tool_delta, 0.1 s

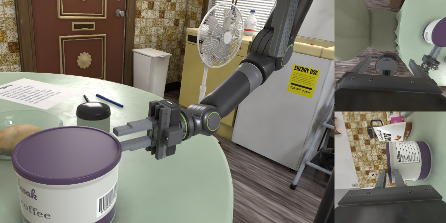R -61 262 473, -80 0 -60, 0 100 0, 23. L 167 42 267, 0 100 0, -72 0 69, 110. Camera 386, 4 39 92, 100 -10 0

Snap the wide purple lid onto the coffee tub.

R500494490500500499490 L500500500500500500500
